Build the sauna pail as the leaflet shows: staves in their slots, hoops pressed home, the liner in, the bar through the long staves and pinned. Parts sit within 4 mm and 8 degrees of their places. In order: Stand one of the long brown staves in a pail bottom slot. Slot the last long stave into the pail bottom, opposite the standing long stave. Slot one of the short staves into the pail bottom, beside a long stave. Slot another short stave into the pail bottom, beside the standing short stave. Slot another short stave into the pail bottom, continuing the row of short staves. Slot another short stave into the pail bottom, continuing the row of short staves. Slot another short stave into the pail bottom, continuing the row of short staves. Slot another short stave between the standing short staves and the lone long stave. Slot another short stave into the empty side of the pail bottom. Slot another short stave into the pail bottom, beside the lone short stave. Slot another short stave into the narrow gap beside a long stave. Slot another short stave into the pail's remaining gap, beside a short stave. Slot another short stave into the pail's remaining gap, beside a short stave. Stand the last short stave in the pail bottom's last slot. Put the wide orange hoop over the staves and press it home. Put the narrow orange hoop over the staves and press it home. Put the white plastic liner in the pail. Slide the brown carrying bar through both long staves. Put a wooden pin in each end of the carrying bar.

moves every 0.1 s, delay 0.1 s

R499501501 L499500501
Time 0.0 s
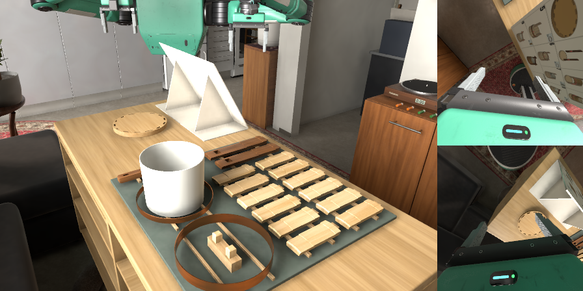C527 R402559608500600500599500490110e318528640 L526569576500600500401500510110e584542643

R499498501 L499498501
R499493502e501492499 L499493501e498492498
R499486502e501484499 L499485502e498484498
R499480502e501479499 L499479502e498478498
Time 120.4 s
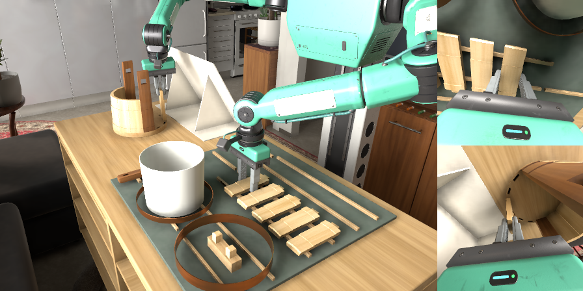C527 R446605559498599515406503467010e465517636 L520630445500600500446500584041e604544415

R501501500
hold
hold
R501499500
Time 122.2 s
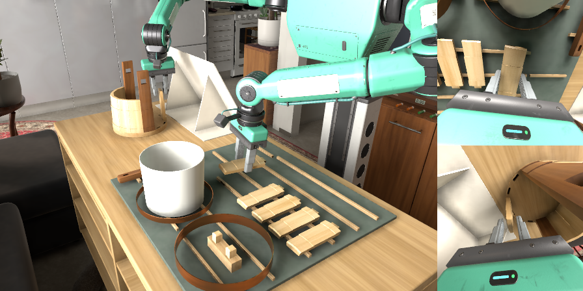C527 R446604559498599515406503467028e465516636 L516617453488599507460489591041e606540414

R507460487497507498500 L482477539506519518500
R518462475494514494500 L482477539505519519500
R527467462491521490500e495490486 L482478539504519520500
R530469456491524488500e494489483 L483477537502518521500
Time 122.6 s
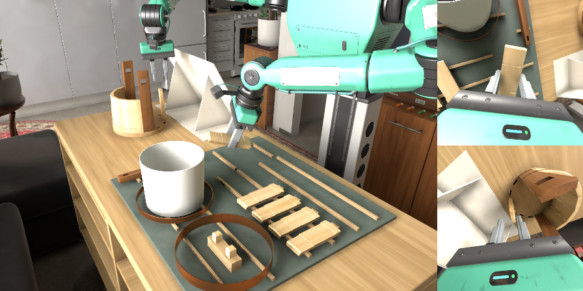C527 R448590555501599511403504475028e465513637 L508608467470593520489476596041e607542414

R530469456492525487496 L484477537501517521500
R531469456492526486500 L483477536501516522500
R530470456493525485500 L482478536500515523500
R529469456494524483500 L484478536499515523500
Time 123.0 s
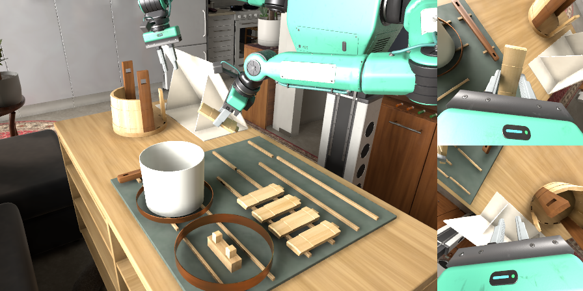C527 R462575534523597492404524514024e463509630 L499597485447578534527477594041e605545415

R529470456495523483500e494494477 L486478535498513522500
R528479461497520485500e495494479 L488480530498510520500
R526490468498515488500 L491483525498508516500e490501505
R519502480499509493500 L494488517499505511500e490493502
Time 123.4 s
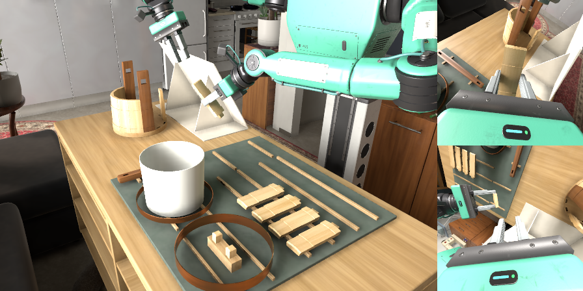C527 R474563516540588476422547542024e461507622 L492588500433559544550492586041e601550418

R512509491499503497500 L496491511499503506500e491492502
R507508498 L499495505e495495501
R503502500 L501498501500500501500e498496500
Le499498500
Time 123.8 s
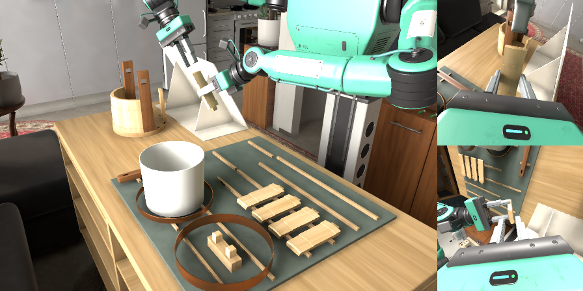C527 R480566510544585472429552547024e460508619 L489585505429553547555499584041e598548419

hold
hold
hold
hold
hold
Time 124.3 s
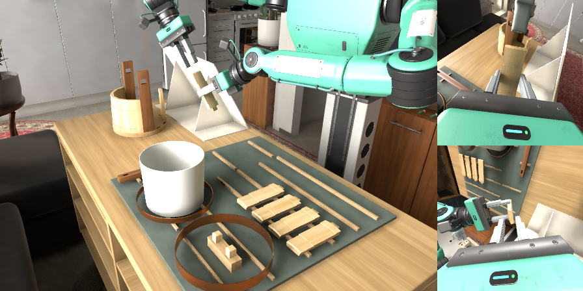C527 R480566510544585471429552547024e460508619 L489585505429552547555500584041e598548419

hold
R502500500
hold
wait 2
R504504499
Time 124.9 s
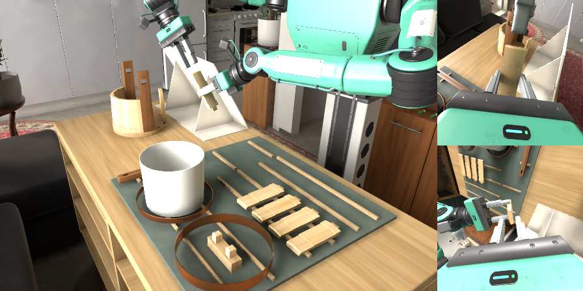C527 R480566510544585471429552547024e460508619 L489585505429552547555500584041e598548419

R506510497
R508514496
R510515496
R509512497
